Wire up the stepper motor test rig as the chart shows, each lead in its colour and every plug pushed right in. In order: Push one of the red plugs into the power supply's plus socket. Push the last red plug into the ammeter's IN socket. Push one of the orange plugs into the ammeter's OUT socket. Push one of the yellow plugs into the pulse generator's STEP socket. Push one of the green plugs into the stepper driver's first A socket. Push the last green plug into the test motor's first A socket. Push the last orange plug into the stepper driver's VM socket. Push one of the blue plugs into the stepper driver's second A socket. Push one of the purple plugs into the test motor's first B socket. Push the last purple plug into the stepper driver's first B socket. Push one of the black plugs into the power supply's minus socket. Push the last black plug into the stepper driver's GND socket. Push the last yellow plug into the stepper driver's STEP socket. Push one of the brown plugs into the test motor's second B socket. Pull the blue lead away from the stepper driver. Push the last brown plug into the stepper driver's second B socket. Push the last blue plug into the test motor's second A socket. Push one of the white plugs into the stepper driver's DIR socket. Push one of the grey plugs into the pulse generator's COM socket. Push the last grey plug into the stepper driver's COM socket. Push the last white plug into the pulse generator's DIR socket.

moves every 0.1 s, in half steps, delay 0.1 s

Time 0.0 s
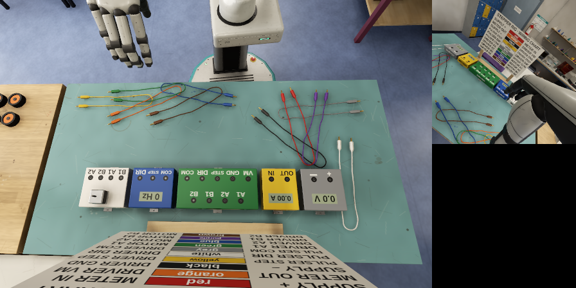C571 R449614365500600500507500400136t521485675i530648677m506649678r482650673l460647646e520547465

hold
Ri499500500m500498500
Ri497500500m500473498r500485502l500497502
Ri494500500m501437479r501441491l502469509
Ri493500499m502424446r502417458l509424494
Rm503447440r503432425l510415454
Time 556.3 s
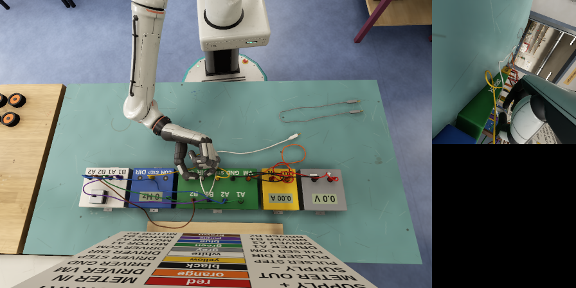C571 R482674279522527406597503523002t525549655i525584657m509562605r486557593l469556583e470578397

Rl501499501
hold
hold
R499498508
R498496514
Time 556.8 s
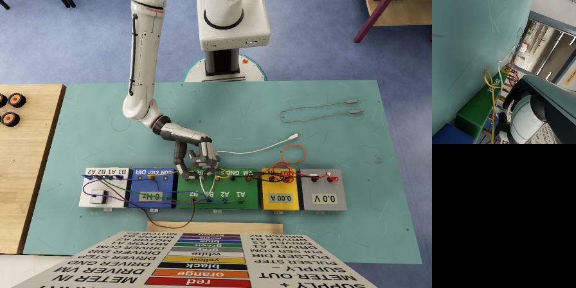C571 R482673280522527406597503523002t525549655i525584657m509562605r486557594l470556584e470578397

R496494522
R495492528
R494488534
R494482537t499498499i500501499
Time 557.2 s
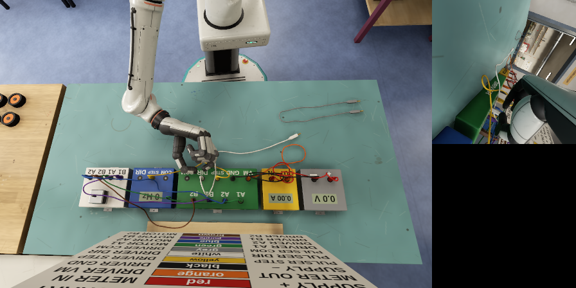C571 R481672285521527406597503523002t525549655i525584657m509562605r486557594l470555584e470575401

R500470538498500502500
R510454538498502500500
R530446540499508496500i500501500
R546444538499514492500
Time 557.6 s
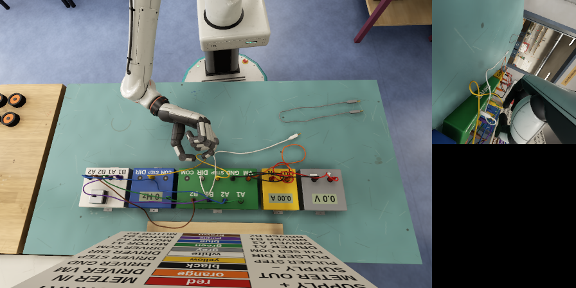C571 R483663293518525405598502520005t524547654i525585656m509562606r486557594l470555584e474566409

R564450531500516486500
R573456522501518482500
R582464522501520482500
R583470522503520482500
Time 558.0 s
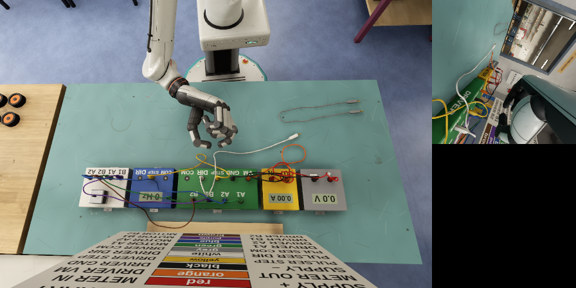C571 R498654299507525404599490505005t524547654i525586656m509562606r486557594l470555584e485557420

R582476520503518482500
R579480515503516482500
R577486513505516483500
R573488514505516483500
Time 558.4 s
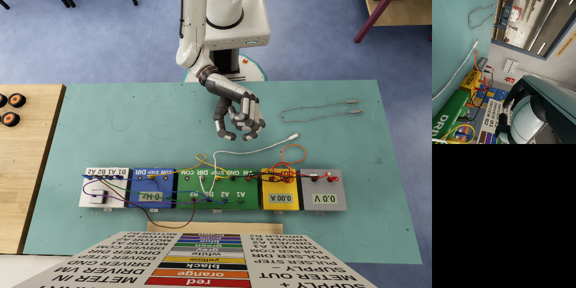C571 R515650302496529404597477489005t524547654i525586656m509562606r486557594l470555584e495552428

R570488516505516483500
R566486515507514483500
R564488515507512483500
R562494517509512483500
